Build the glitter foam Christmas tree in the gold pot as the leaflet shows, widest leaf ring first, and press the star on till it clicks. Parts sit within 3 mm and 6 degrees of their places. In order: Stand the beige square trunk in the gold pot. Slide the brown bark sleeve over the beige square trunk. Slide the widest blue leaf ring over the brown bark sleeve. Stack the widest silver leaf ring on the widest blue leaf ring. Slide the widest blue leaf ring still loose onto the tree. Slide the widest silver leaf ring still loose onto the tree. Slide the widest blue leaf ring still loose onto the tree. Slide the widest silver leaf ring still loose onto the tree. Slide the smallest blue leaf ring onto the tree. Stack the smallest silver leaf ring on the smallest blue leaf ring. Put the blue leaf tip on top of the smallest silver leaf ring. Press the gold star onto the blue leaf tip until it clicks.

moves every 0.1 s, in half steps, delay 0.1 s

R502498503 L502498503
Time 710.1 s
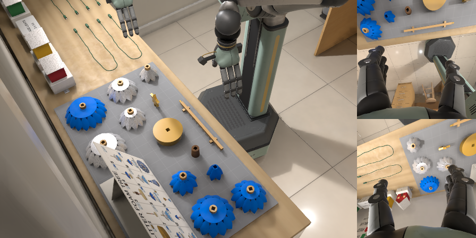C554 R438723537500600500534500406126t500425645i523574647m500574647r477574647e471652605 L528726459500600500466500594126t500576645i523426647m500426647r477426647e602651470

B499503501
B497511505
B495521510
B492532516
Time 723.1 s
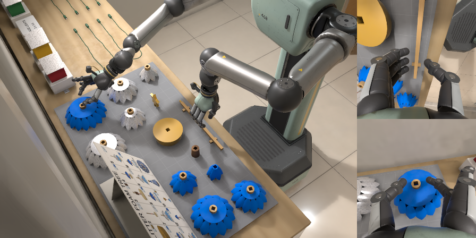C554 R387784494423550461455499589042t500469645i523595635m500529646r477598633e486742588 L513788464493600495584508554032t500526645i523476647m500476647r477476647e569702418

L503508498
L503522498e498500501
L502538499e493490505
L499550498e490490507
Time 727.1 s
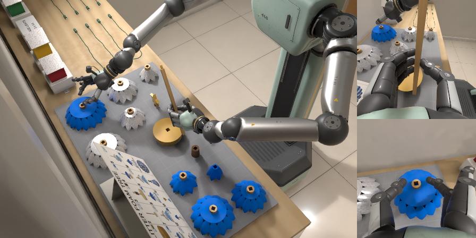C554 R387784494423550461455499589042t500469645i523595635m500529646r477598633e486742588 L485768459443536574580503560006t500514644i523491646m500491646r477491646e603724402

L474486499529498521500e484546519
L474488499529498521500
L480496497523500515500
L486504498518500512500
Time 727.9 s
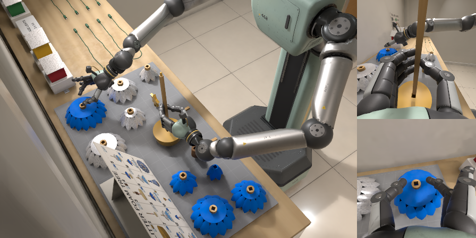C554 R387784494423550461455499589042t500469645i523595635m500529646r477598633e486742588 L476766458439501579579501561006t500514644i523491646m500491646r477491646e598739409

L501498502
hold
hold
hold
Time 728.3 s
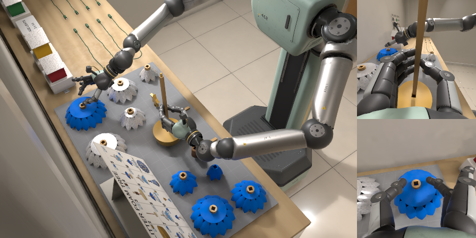C554 R387784494423550461455499589042t500469645i523595635m500529646r477598633e486742588 L476766458438500579579500562006t500514644i523491646m500491646r477491646e599740409

L503506498
L504514495503502500500
L503514498
L503510500
L502506503
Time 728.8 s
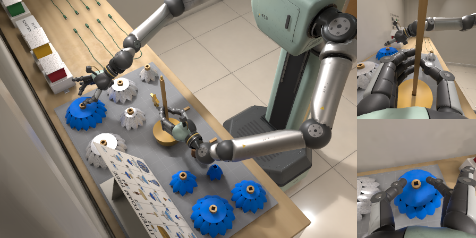C554 R387784494423550461455499589042t500469645i523595635m500529646r477598633e486742588 L476769457439499579579500561006t500514644i523491646m500491646r477491646e598741410

L501506502
L500506503
L500506503
L501504502
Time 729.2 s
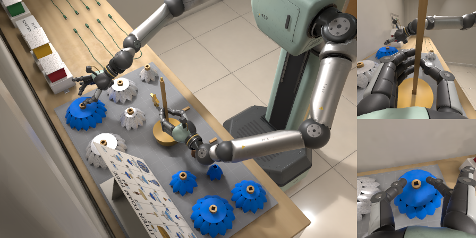C554 R387784494423550461455499589042t500469645i523595635m500529646r477598633e486742588 L476771457439499579579500561006t500514644i523491646m500491646r477491646e597742411

L503504500
hold
hold
hold
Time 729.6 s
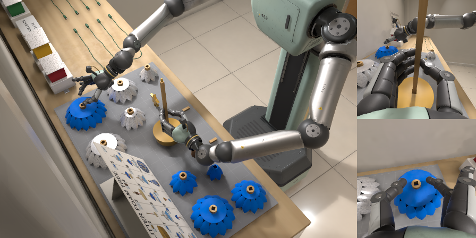C554 R387784494423550461455499589042t500469645i523595635m500529646r477598633e486742588 L476772457439499579579500561006t500514644i523491646m500491646r477491646e597742411

hold
L500502500
L500508500
L502514499
L502520499
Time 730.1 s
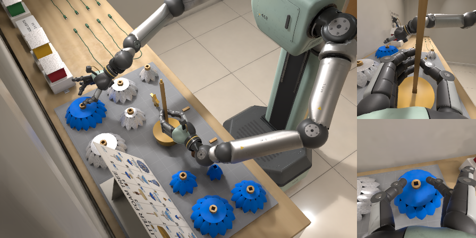C554 R387784494423550461455499589042t500469645i523595635m500529646r477598633e486742588 L476773457439499579579500561006t500514644i523491647m500491646r477491646e596743411

L503520500
L504516502
L504510502
L503506500
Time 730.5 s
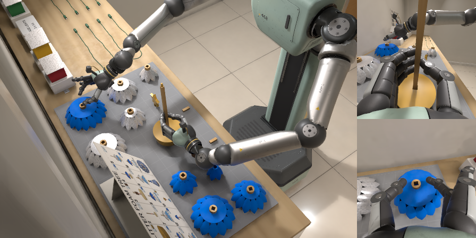C554 R387784494423550461455499589042t500469645i523595635m500529646r477598633e486742588 L476778457439499579579500561006t500514644i523491647m500491646r477491646e596744413

L503502500
hold
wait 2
Lt500486494i500505498m500509496r500504498
Lt500499502i500482505m500491503r500491503
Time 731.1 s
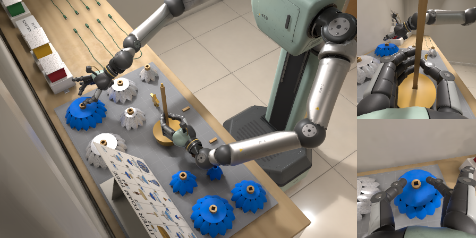C554 R387784494423550461455499589042t500469645i523595635m500529646r477598633e486742588 L476778457439499579579500561006t500515644i523490647m500491646r477491646e595745413

Lt500529508i500442502m500466506r500448505
Lt500555503i500421490m500452504r500416488
Lt500555498i500428478m500456499r500431484
Lt500538494m500465494r500461483
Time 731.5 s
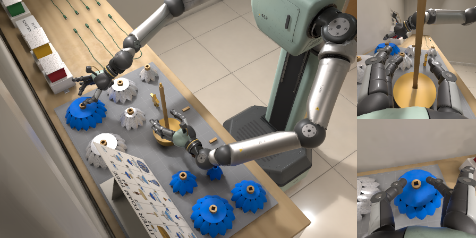C554 R387784494423550461455499589042t500469645i523595635m500529646r477598633e486742588 L476778457439499579579500561076t500547652i523426647m500453653r477428648e595745413

Lt500520494m500479494r500486491
Lt500507497i500494494r500488491
Lt500505498
Li500496496
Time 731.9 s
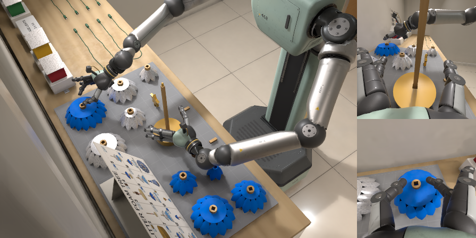C554 R387784494423550461455499589042t500469645i523595635m500529646r477598633e486742588 L476778457439499579579500561126t500572646i523401632m500427647r477401633e596745413

L504496499t500500499i500496497m500503500r500498498
L510492493t500494500m500506500
L517488483t500491500m500509500
L528480470500498500500t500490500m500510500
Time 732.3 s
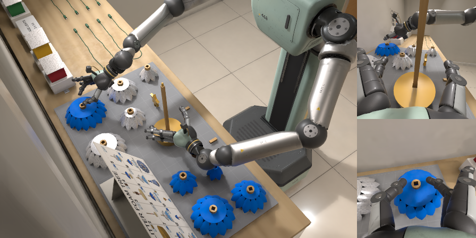C554 R387784494423550461455499589042t500469645i523595635m500529646r477598633e486742588 L478777455439499579579500561118t500569645i523398630m500433647r477400631e597744412

L535478463499494498500t500491500m500510500
L534482468499486496500t500492500m500510500
L529490479500478493500t500494500m500511500e560496482
L524500488501472492500t500494499m500511500
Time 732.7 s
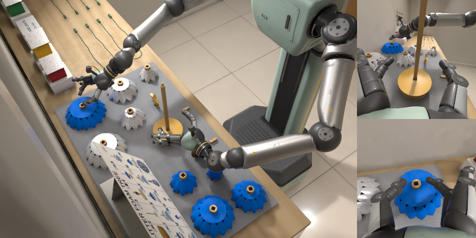C554 R387784494423550461455499589042t500469645i523595635m500529646r477598633e486742588 L484774448431502573572498569096t500559646i523397629m500446647r477400632e609742407

L518506494500468490500t500494499m500511500
L518508497502466489500t500493499m500511500
L519508496502464489500t500492500m500512500
L519510496500464490500t500491500m500512500
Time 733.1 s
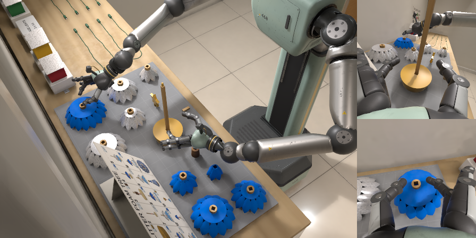C554 R387784494423550461455499589042t500469645i523595635m500529646r477598633e486742588 L487776447418507556556492583078t500553645i523397629m500458647r477400632e619744406

L518510497499464488500t500491500m500505500
L517508496501466487500t500491500m500505500
L516508498502466489500t500491500m500504500e522504504
L516510498500466490500t500491500
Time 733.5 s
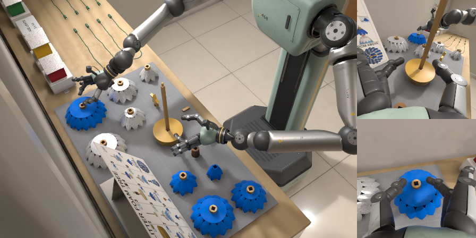C554 R387784494423550461455499589042t500469645i523595635m500529646r477598633e486742588 L490778445407515532531488594060t500544645i523397629m500466647r477400632e629745407

L514510500499466488500t500490500
L516508498499464488500t500496499i500501501m500508498r500498498
L516508498500464490500t500499500i500500499m500501500r500497497
L516508498502464489500t500498500i500500499m500499500
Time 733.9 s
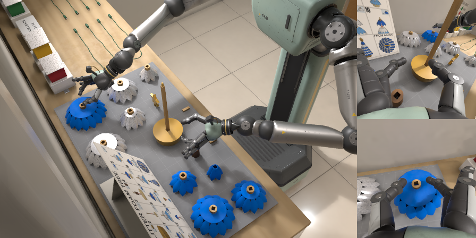C554 R387784494423550461455499589042t500469645i523595635m500529646r477598633e486742588 L494781444403524504501487599045t500535645i523398630m500472646r477401632e633749409

L515508497501464487500t500497500i500499499
L513508498499464488500r500497498e478534521
L513508498499466488500
L513508498500464490500r500497497
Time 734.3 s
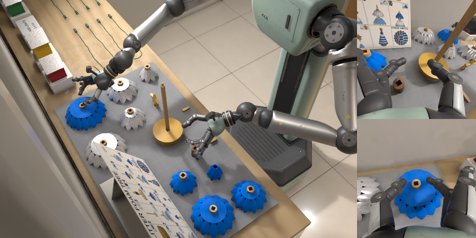C554 R387784494423550461455499589042t500469645i523595635m500529646r477598633e486742588 L496783442407532482477487596046t500533645i523397628m500470646r477400631e630754412

L513508498500464490500
L513510498499464488500
L512508496499464488500e419546555
L510508497499464488500e408550570
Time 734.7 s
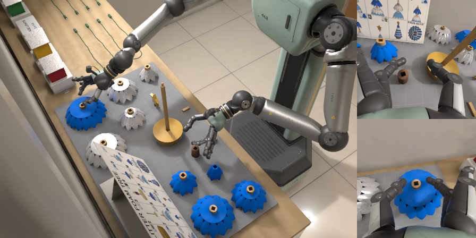C554 R387784494423550461455499589042t500469645i523595635m500529646r477598633e486742588 L500786441420541456449490585045t500533645i523397629m500469646r477397629e618767424

L506504501500468490500e422570612
L506506501499472491500e466592659
L511508495497474492500e489584675
L514508492497476492500e490556659
